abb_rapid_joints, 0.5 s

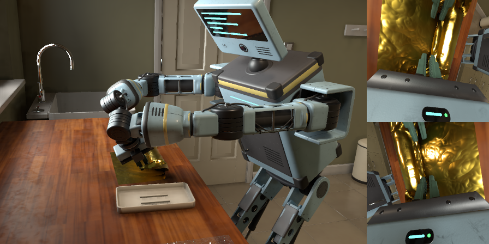R joints 115 40 -89 85 -58 78 -27, 524 -140 21, -26 52 -81, 86 -25 -44, 9. L joints 117 -7 -96 28 -52 100 -63, 557 -36 21, -50 -30 -82, -86 25 44, 9. Torso joints 388. Camera 1014 936 495, -51 -81 -29, -85 52 4
T_ROB_R: MoveAbsJ [114.6,40.1,-89.4,84.9,-58.0,78.0,-27.4], vmax, fine, tool0;
T_ROB_R: g_MoveTo 9.0;
T_ROB_L: MoveAbsJ [117.1,-7.4,-96.4,28.2,-52.4,100.1,-63.0], vmax, fine, tool0;
T_ROB_L: g_MoveTo 9.0;
Set_torso [388.2];

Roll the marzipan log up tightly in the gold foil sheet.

T_ROB_R: MoveAbsJ [115.7,39.8,-89.3,84.8,-58.8,78.3,-27.1], vmax, fine, tool0;
T_ROB_R: g_MoveTo 9.6;
T_ROB_L: MoveAbsJ [117.9,-7.6,-96.1,27.7,-52.6,99.7,-63.7], vmax, fine, tool0;
T_ROB_L: g_MoveTo 9.5;
